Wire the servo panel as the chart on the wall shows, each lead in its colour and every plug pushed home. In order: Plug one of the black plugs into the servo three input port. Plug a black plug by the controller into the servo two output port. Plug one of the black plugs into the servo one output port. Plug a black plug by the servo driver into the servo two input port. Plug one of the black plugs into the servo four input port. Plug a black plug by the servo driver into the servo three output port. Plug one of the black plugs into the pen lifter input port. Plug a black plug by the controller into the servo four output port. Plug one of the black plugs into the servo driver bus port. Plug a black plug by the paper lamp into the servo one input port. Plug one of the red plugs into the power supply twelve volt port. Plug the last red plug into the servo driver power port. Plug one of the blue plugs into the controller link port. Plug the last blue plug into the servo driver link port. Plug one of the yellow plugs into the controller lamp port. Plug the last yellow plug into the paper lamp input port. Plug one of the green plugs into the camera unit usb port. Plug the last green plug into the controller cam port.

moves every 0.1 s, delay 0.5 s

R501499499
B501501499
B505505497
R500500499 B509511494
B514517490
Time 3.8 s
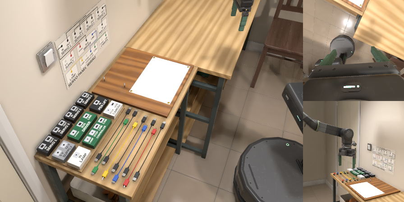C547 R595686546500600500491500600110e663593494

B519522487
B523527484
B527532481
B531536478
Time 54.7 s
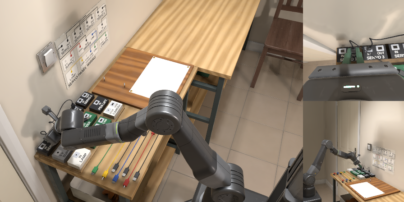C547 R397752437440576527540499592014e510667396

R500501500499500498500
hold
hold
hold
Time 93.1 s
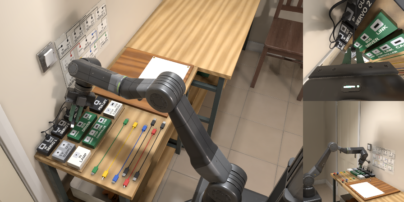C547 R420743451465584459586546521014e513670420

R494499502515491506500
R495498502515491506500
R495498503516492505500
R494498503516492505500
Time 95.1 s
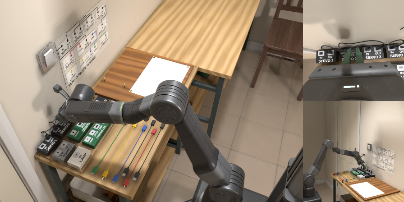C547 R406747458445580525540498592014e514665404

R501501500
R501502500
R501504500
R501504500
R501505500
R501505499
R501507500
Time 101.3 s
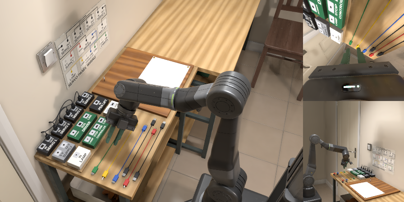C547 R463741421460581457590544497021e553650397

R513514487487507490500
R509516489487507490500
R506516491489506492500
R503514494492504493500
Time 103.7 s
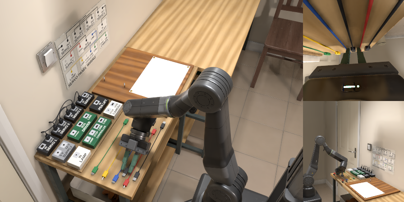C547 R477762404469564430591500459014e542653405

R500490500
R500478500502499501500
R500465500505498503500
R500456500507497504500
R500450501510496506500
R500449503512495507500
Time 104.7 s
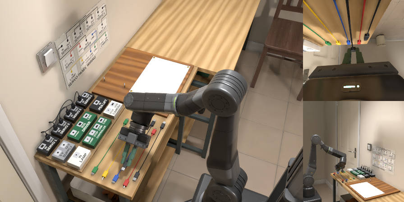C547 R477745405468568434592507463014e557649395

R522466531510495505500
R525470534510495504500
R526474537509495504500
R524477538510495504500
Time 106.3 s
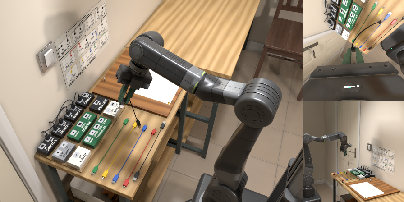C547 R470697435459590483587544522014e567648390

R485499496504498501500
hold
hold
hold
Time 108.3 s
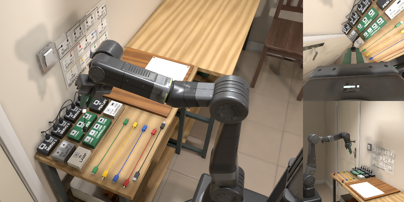C547 R443696429457590497582540541014e553649393

hold
hold
hold
hold
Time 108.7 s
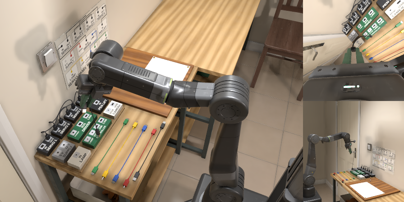C547 R443696429457590497582540541014e553649393

hold
hold
hold
hold
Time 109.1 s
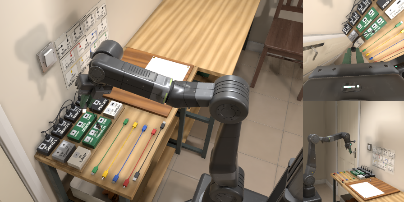C547 R443696429457590497582540541014e553649393

hold
hold
hold
hold
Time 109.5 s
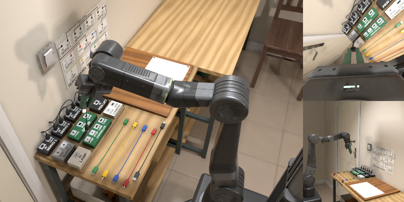C547 R443696429457590497582540541014e553649393

hold
hold
hold
hold
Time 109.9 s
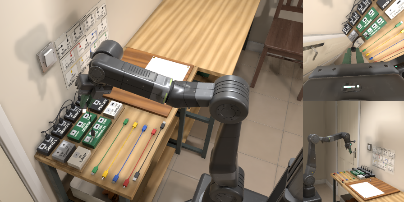C547 R443696429457590497582540541014e553649393

hold
hold
hold
hold
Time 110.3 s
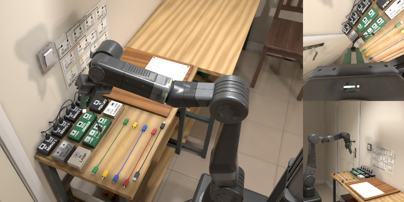C547 R443696429457590497582540541014e553649393

hold
hold
hold
hold
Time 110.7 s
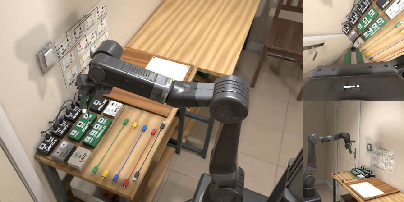C547 R443696429457590497582540541014e553649393

hold
hold
hold
hold
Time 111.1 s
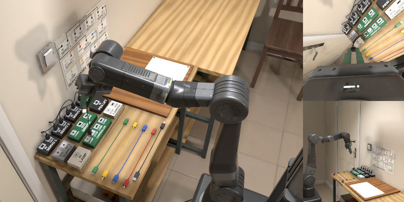C547 R443696429457590497582540541014e553649393

hold
hold
hold
hold
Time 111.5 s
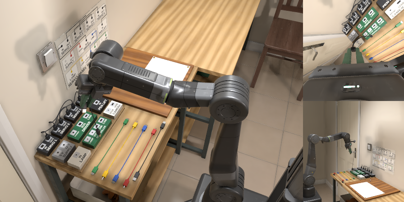C547 R443696429457590497582540541014e553649393

hold
hold
hold
hold
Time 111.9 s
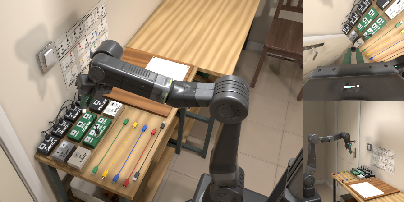C547 R443696429457590497582540541014e553649393

hold
hold
hold
hold
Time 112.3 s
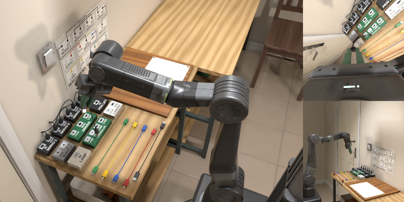C547 R443696429457590497582540541014e553649393

hold
hold
hold
hold
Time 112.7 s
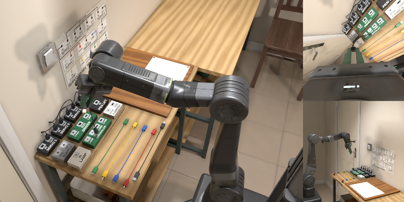C547 R443696429457590497582540541014e553649393

R496507502502498501500
R492516505504496502500
R494525512507493502500
R501528519510491503500
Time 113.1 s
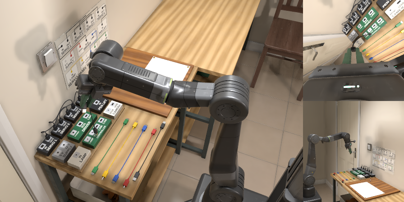C547 R443696429457590497582540541014e553649393

R513526526512490504500
R523521530512490504500
R524518533512490503500
R520519535512490502500
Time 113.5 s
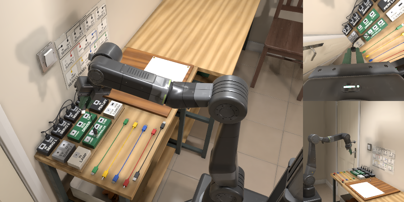C547 R441701431456590499579540546014e551650393

R512522536512491501500
R505524537512491501500
R498525537511492501500
R494525537510492502500
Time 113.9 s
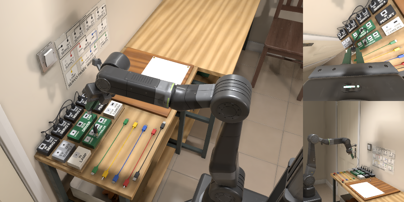C547 R447712442450587507569534564014e557649393

R490525536510493502500
R488525535510493501500
R487525533510494501500
R487525533509494501500
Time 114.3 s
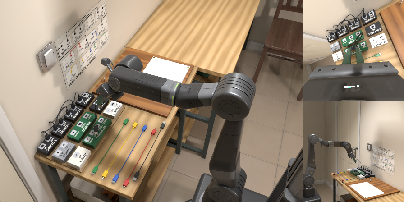C547 R451720456448584513559525577014e555649395

R486526531509494501500
R487526527508495501500
R490522518506497500500
R494517511504498500500
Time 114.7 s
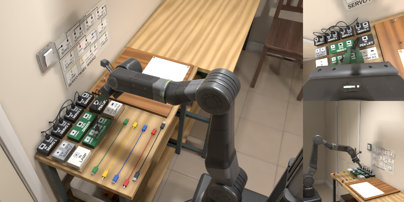C547 R447731472444581519549514586014e545652403

R497509504
hold
hold
hold
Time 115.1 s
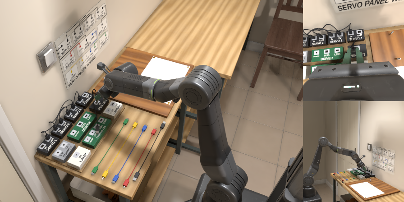C547 R441744486442577525541502591014e533658413

hold
hold
hold
R500500500
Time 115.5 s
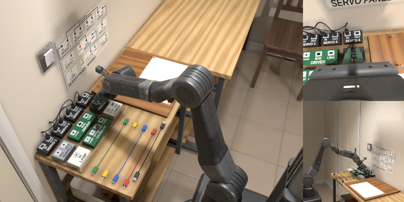C547 R439748488441577526540500592014e531659415

R500502499
R500503499
R501504499
R501504500
R501505500
R500506499
R500507499
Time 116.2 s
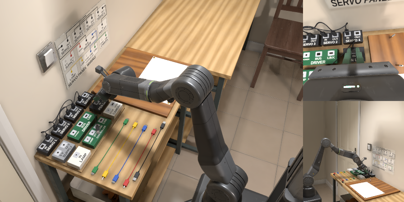C547 R439749488441577526540500592014e531659415

R500508500
R500509500
R500510500
R500512500
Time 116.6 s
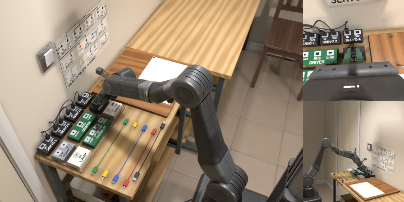C547 R439750488441577526540500592014e531659415

R500511500
R500513500
R500515500
R499501500500500500500
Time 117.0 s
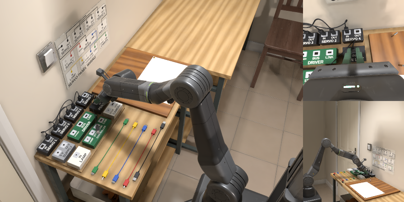C547 R439751488440576526540500592014e530659416

R500501500499500498500
hold
hold
R500501500
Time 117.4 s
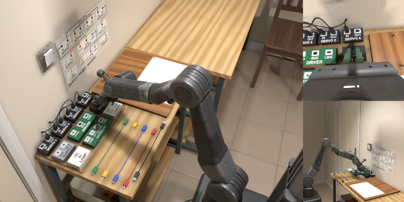C547 R439752488439575527540499592014e530660416

hold
R500499500
hold
hold
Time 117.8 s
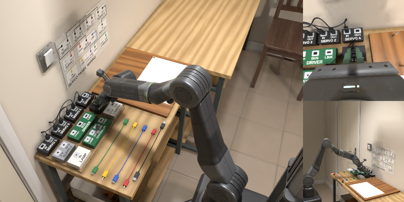C547 R439752488440576526540500592014e530660416

hold
hold
R501499499
hold
hold
hold
R501499500500500500510
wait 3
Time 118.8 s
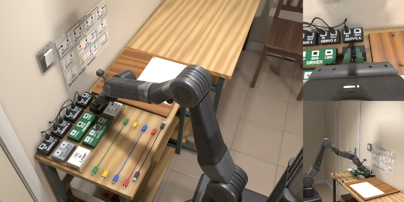C547 R439752488441576526540500592014e530660416

R502497498499500499500
R508491495496501498500
R514483492492503498500
R518476489489505497500
R518474486486506495500
R516477485484507494500
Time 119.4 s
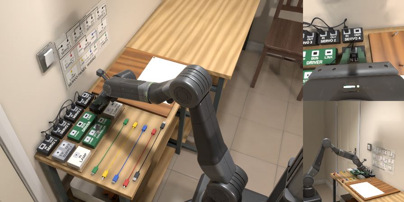C547 R439752488441576526540500592024e530660416

R511482485483507494500
R507488486484507494500
R504492486484508493500
R501495486484508492500
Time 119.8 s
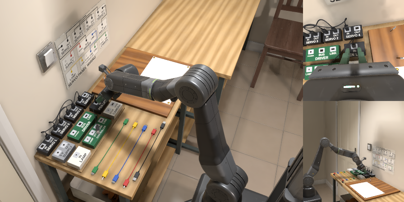C547 R444746486444580520544508590024e535657413

R498497486484508492505
R498499486485508492500
R498499486485508492500
R498499487485508492500
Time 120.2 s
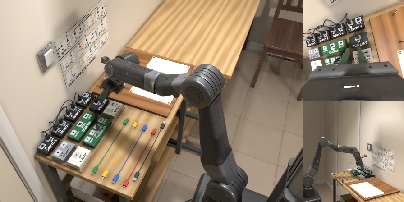C547 R449738479453588505554524581024e538656412

R498499487486508491500
R498499487486508490500
R498498486486508490500
R498499486486508490500
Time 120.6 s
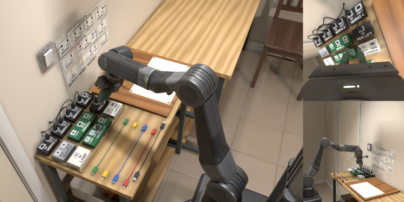C547 R449737474463592490567534566024e533658415

R498499486487507489500
R497499487487507489500
R497500487487508489500
R498501487488508488500
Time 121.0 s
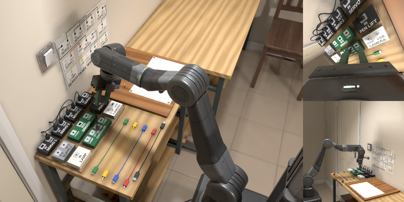C547 R447736467475592472580537547029e526663420

R499503487488507488500
R499506487488507487500
R499509488489507487500
R499513488489506487500
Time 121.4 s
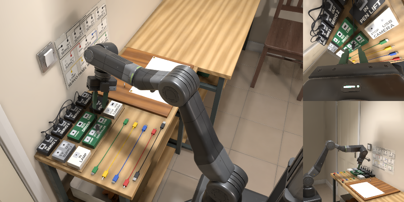C547 R446736462485589456590531530029e520667424

R500516489490505488500
R500516492493504491500
R500512495495503494500
R501506497
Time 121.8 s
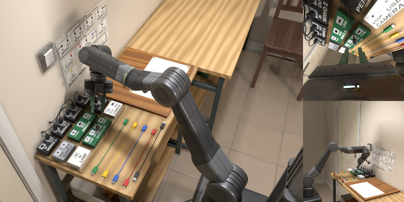C547 R445738457494582444597519517029e515671427

hold
hold
hold
R501507495496502499500
